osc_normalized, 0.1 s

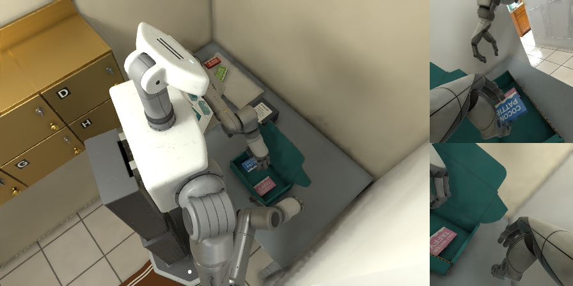R 385 -229 949, 14 1 -99, 99 8 14, 47, tips 13 19 134, 24 83 135, 6 83 135, -11 83 131. L 379 17 917, -2 -1 -100, -17 99 0, 45, tips 13 -18 134, 25 -80 135, 7 -80 135, -11 -80 131. Base. Camera 13 -419 2146, 18 43 -89, 91 -42 -2

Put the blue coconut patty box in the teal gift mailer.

[0.000, 0.000, 0.000, 0.000, 0.000, 0.000, 0.09, 0.000, 0.000, 0.000, 0.000, 0.000, 0.000, 0.000, 0.000, 0.000, 0.000, 0.000, 0.000, 0.002, -0.013, -0.124, 0.000, 0.000, 0.000, 0.41, 0.000, 0.000, 0.006, 0.000, 0.000, 0.000, 0.000, 0.000, 0.000, 0.000, 0.000, 0.000, 0.000, 0.000, 0.000]
